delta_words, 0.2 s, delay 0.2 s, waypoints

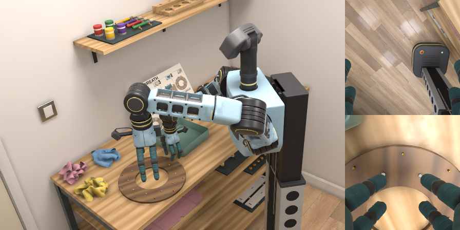R -118 1139 1481, -3 100 -3, 47 -1 -88, 37, tips 18 -25 131, 19 28 131, -19 28 132, -19 -28 131. L -145 717 904, 0 100 0, -10 0 100, 112, tips 19 66 131, 19 -66 131, -19 -66 131, -19 66 131. Base. Camera 1242, -5 53 85, 99 10 0

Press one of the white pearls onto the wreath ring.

R right 20 away 100 cw 6 close 9t500502500i500497500m500495500r500503500 L tipaway 0 B500500500
